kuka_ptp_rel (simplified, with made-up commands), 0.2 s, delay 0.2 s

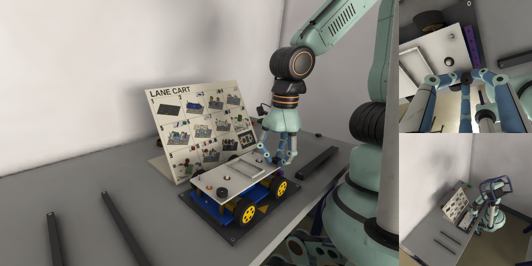R joints -56 -11 140 -13 45 -157, 139 213 93, 0 0 -100, -75 -66 0, 22, tips 0 -17 147, 18 10 147, -16 10 147. Torso joints 165. Base. Camera -94 687 360, 71 -60 -37, -64 -77 0

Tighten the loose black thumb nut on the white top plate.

PTP_REL {A1 0.15, A2 -0.18, A3 0.19, A4 -0.05, A5 -0.13, A6 25.45}
GRIP(4.3)
SET_thumb({thumb_x 0.0, thumb_y 2.1, thumb_z -1.3})
SET_index({index_x -2.3, index_y -0.5, index_z -0.3})
SET_middle({middle_x 2.2, middle_y -2.0, middle_z -1.2})
